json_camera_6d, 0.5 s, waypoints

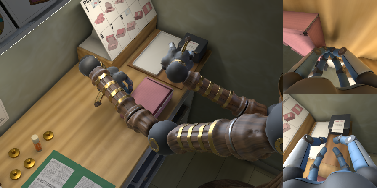R 164 -168 1519, 11 -31 95, 40 88 24, 36, tips 0 -28 179, 28 0 179, 0 28 179, -28 0 179. L -69 -7 1482, 44 35 83, -85 45 26, 0, tips 0 7 180, 9 -2 181, 0 -11 179, -10 -2 180. Base. Camera 1983, 4 -64 -77
{"right": {"position": [0.164, -0.168, 1.519], "rotation": [0.910, -0.352, -0.217, 0.400, 0.884, 0.243], "gripper": 0.036, "thumb": [0.000, -0.028, 0.179], "index": [0.028, 0.000, 0.179], "middle": [0.000, 0.028, 0.179], "ring": [-0.028, 0.000, 0.179]}, "left": {"position": [-0.069, -0.007, 1.482], "rotation": [0.283, 0.823, -0.493, -0.853, 0.450, 0.263], "gripper": 0.000, "thumb": [0.000, 0.007, 0.180], "index": [0.009, -0.002, 0.181], "middle": [0.000, -0.011, 0.179], "ring": [-0.010, -0.002, 0.180]}, "base": [0.000, 0.000, 0.000]}

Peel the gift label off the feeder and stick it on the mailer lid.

{"right": {"position": [0.208, -0.193, 1.597], "rotation": [0.728, -0.259, -0.635, 0.491, 0.843, 0.219], "gripper": 0.036, "thumb": [0.000, -0.028, 0.179], "index": [0.028, 0.000, 0.179], "middle": [0.000, 0.028, 0.179], "ring": [-0.028, 0.000, 0.179]}, "left": {"position": [-0.069, -0.007, 1.482], "rotation": [0.283, 0.823, -0.493, -0.854, 0.450, 0.262], "gripper": 0.000, "thumb": [0.000, -0.017, 0.163], "index": [-0.028, 0.000, 0.153], "middle": [0.000, 0.023, 0.154], "ring": [0.027, 0.000, 0.153]}, "base": [0.000, 0.000, 0.000]}
